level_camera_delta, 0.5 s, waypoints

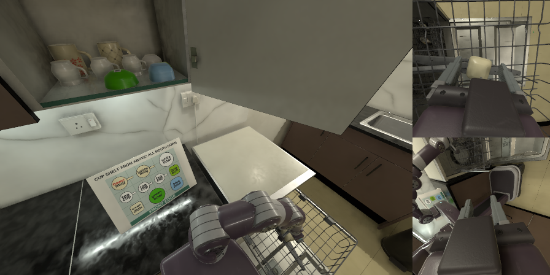R 502 614 -260, -34 71 61, 35 70 -62, 42. L 518 967 269, 39 92 11, 28 0 -96, 85. Base. Head 60 40. Camera 1593, 0 64 77, 100 0 0

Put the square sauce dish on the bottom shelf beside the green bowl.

R500500500 L500530500500500500500 B500500500 E500500
